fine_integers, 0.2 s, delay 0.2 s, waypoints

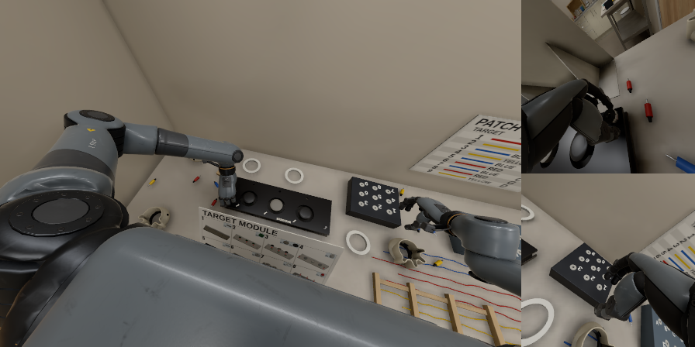R 451 -399 176, 0 1 -100, 100 2 0, 52, tips 17 12 124, 27 81 124, 6 81 125, -13 40 67. L 375 252 61, 0 1 -100, 94 34 0, 22, tips 17 -20 124, 26 -72 125, 6 -44 75, -13 -41 67. Base. Head 17 57. Camera 117 21 756, 52 16 -84, 29 -96 0
45120,-39894,17650,-21910,-22445,-76,5204,1713,1249,12371,2666,8089,12437,560,8117,12458,-1310,4027,6722,37512,25162,6098,-17986,-25643,-166,2190,1670,-1969,12361,2585,-7248,12478,560,-4368,7476,-1313,-4054,6659,0,0,0,2994,10004

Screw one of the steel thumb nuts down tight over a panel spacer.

45119,-39890,17734,-21913,-22447,-70,5152,1725,1265,12373,2661,8056,12413,560,8129,12458,-1311,4030,6750,37486,25154,6124,-11281,-29245,-109,2150,1636,-1986,12364,2562,-7202,12475,560,-4386,7422,-1324,-4063,6611,12,-2,5,2888,9972
